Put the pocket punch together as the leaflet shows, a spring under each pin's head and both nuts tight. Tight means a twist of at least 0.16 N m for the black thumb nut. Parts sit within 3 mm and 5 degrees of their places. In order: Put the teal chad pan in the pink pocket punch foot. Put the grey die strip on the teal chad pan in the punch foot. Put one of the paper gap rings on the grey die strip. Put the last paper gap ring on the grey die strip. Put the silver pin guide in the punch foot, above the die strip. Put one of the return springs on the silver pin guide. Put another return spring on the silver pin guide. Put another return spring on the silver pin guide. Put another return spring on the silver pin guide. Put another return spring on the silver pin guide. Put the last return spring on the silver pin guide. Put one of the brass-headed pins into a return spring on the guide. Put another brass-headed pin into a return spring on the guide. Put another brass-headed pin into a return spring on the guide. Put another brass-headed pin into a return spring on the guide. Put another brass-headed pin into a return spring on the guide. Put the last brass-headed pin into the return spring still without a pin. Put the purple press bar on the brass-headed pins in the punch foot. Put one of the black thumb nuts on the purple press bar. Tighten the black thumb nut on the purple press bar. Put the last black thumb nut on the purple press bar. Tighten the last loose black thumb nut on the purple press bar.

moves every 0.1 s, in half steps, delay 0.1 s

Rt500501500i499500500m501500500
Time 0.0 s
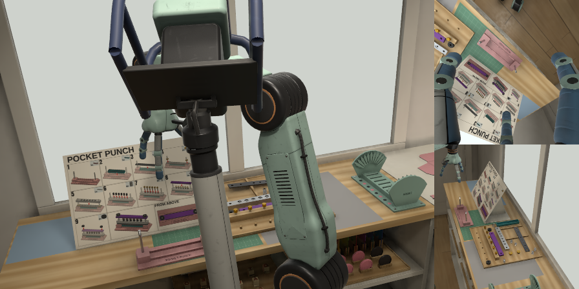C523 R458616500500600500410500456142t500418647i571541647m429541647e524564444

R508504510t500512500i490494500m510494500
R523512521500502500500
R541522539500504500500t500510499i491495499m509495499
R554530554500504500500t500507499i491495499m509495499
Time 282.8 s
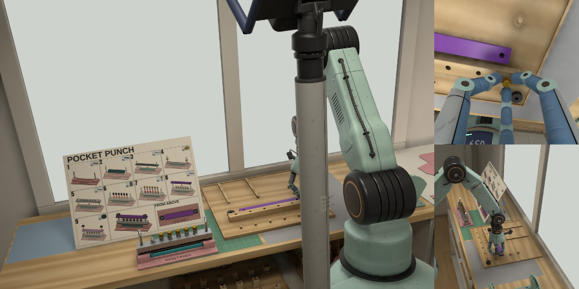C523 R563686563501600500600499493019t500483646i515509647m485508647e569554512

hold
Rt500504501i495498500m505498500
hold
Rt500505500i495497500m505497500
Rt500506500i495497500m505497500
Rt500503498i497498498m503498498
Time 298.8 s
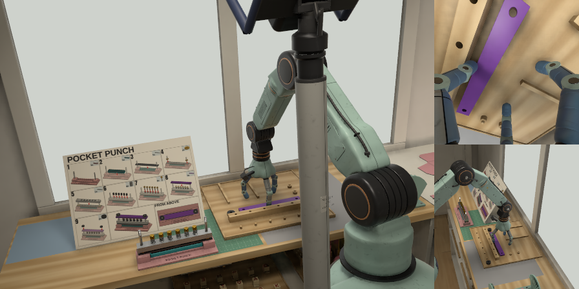C523 R527692575500600500475500597099t500442647i550529646m450529647e551567519

R499502508
R497502512
R497502514
R497502512
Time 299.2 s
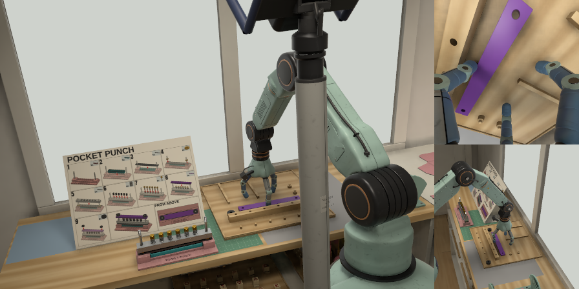C523 R527692577500600500475500597099t500442647i550529646m450529647e551568520

R496500509
R498500506
hold
hold
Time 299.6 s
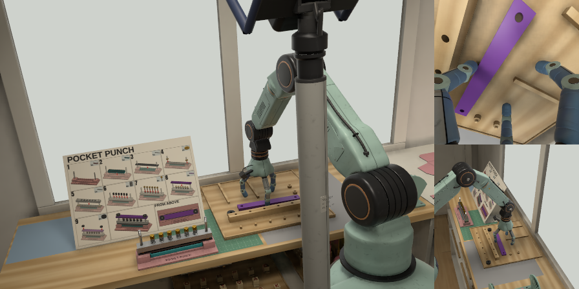C523 R526692579500600500475500597099t500442647i550529646m450529647e551569521

R501496498
R502490496
R502482494
R502480494
R502486496
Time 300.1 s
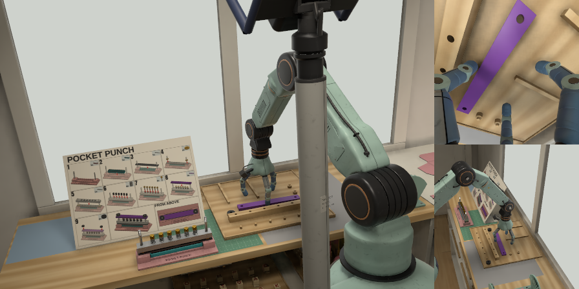C523 R527690578500600500475500597099t500442647i550529646m450529647e551567520

hold
hold
hold
R500482500t500514500i489494500m510494500
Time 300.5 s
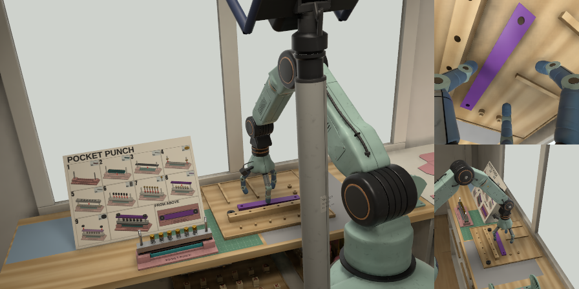C523 R527688577500600500475500597099t500442647i550529646m450529647e551566519

R499468497500502500500
R502480486500504500500i490494500m510494500
R506502474498506499500t500511500i490494500m510494500
R506514474498508499500t500511500i490494500m510494500
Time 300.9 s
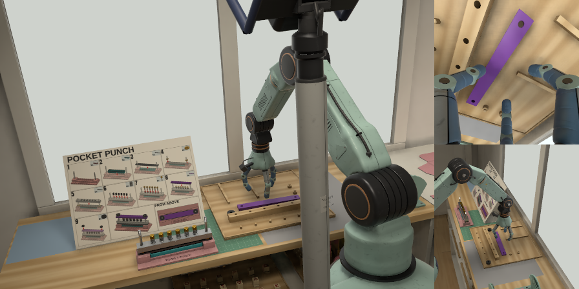C523 R527685575500600500477500597074t500456647i539523646m461523647e552563517

R502518479500506500500t500503499i495497499m505497499
R500512489t500513496i483490495m518490495
Rt500505499i495497499m505497499
Rt500514497i486492496m515492495
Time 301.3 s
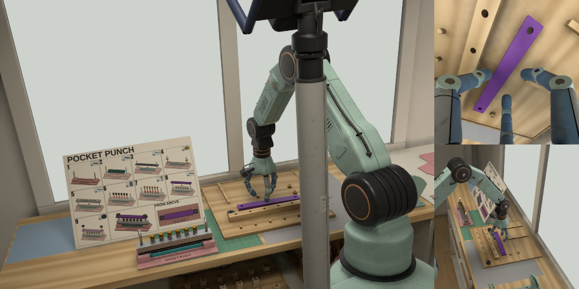C523 R528687572500600500480500598044t500469645i525515644m475515645e552562516

Rt500496502i506503503m495503502
R500502500
R500518500500502500500
R501534498m496502501
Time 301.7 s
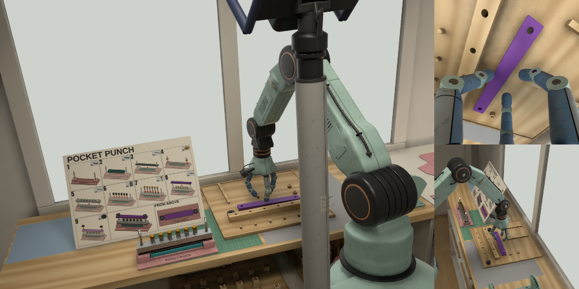C523 R528688572500600500480500598047t500468646i528516646m473516646e552563516

R501532498
R500520500
R500508500
hold
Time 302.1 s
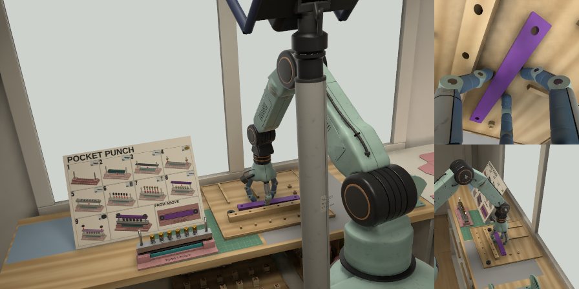C523 R528693572500600500481500598051t500467647i529516647m471517646e551566518

hold
hold
Rt500512500i490494500m510494500
hold
Rt500508500i489494500m510495500
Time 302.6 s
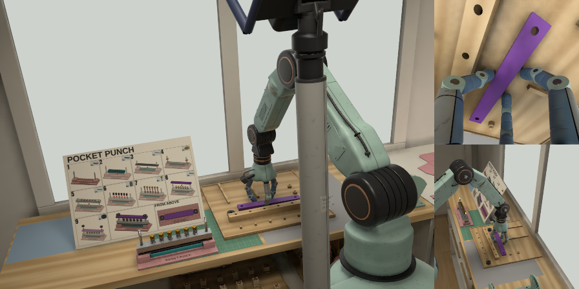C523 R528693572500600500481500598041t500472647i526515647m475514647e551566518

Rt500501498i498499498m501499498
Rt500504497i495496496m503496497
Rt500506497i495495496
R500502500t500509498i494494498m505494498
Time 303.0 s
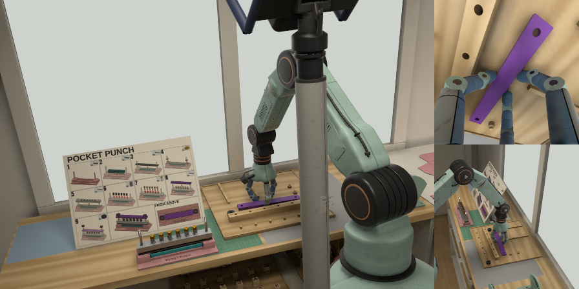C523 R528694571500600500481500598036t500473646i522514645m479513646e551566518

hold
Rt500508498i496495499m504494498
Ri497494498
hold
R500500500
R500496500t500508497m503493498
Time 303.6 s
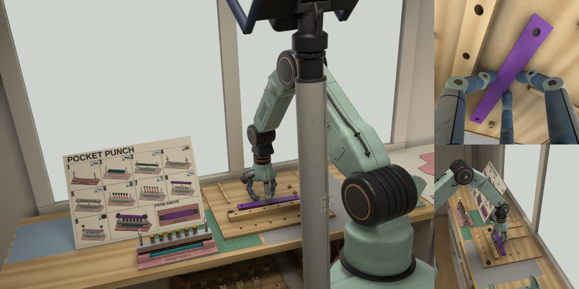C523 R528693571500600500481501598034t500473647i521513646m480513646e551566519

R500490500
R501480498
R501482498i498494499m502494498
R500490500
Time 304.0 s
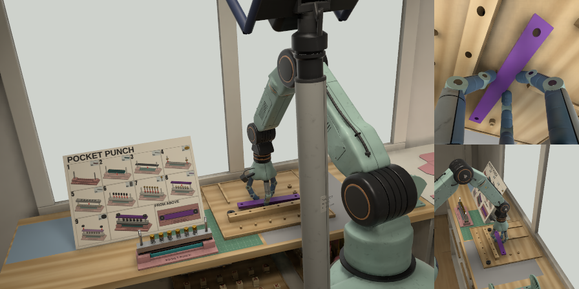C523 R528691571500600500481500598034t500473647i521513645m479512646e551564517

hold
hold
Ri499494499
R497490497
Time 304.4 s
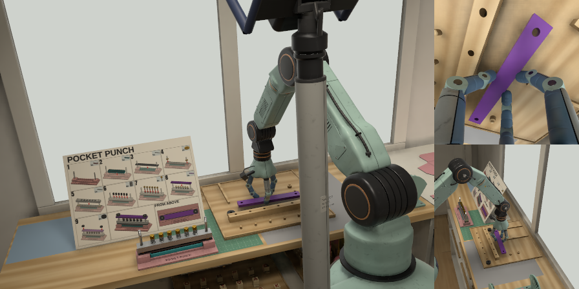C523 R528690571500600500481500598034t500473647i521513646m479512645e551564517

R490470494
R471458482
R450460464500498500500
R432466450498498499500
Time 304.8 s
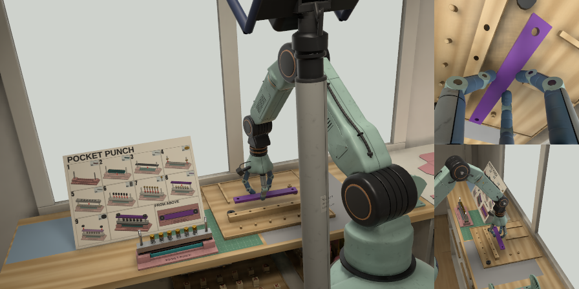C523 R523684568500600500481500598034t500473647i521512646m479512645e551561514

R423472445497498501500
R419476443
R420478441498498499500
R422478442498496499500
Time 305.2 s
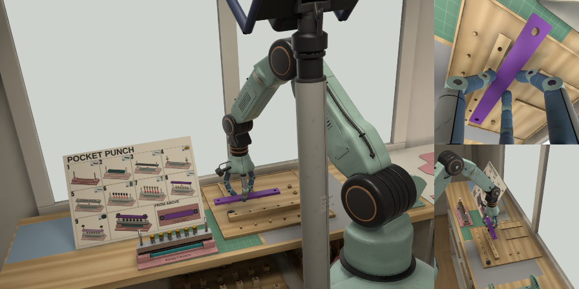C523 R506678556500600499479501598034t500473647i521512646m479512645e545557505

R419478443
R418478443497498501500
R416478442497498501500
R415478444
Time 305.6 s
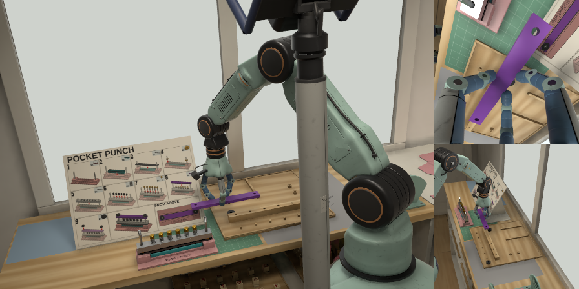C523 R488673543501600498477502597034t500473647i521512646m480512645e537555498

R419478445498498499500
R416478440497496501500
R417480438499496502500
R421482440
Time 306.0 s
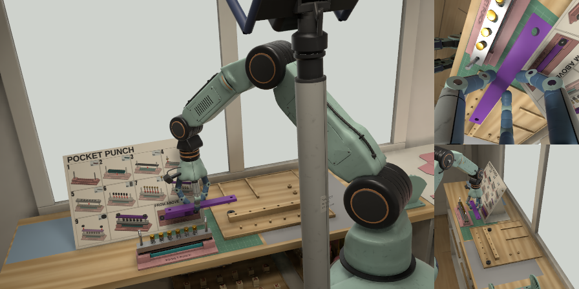C523 R469668531501600498475502597034t500473647i521512646m480512645e529557492

R422480442497498501500
R430480450497498501500
R441482459
R453484468500498500500
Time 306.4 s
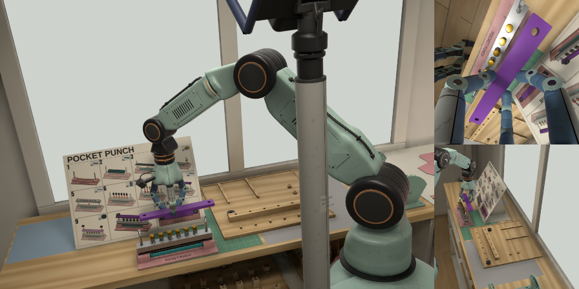C523 R453664519501600497474503597034t500473647i521512646m480512645e522560486

R466488473
R479492483
R490496494499500502500
hold
